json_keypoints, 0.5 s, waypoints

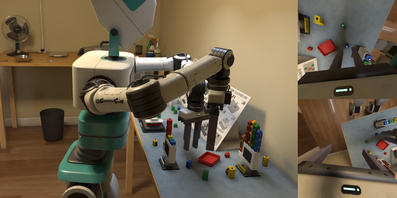R 430 -281 1117, 0 0 -100, 19 98 0, 128. L 401 -30 954, -1 0 -100, -82 -57 1, 36. Base. Camera 242 -1217 1553, -2 95 -32, 100 4 5
{"right": {"points": [430.0, -280.7, 1237.0, 415.9, -353.4, 1117.0, 444.0, -208.1, 1117.0]}, "left": {"points": [402.1, -30.1, 1073.7, 378.0, -45.6, 953.9, 423.9, -14.1, 953.5]}, "base": [0.0, 0.0, 0.000]}

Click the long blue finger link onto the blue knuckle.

{"right": {"points": [430.0, -280.8, 1236.9, 415.8, -353.4, 1116.9, 444.0, -208.1, 1116.9]}, "left": {"points": [400.8, -29.8, 994.7, 378.2, -45.0, 874.5, 423.8, -13.2, 874.8]}, "base": [-0.1, 0.0, 0.000]}
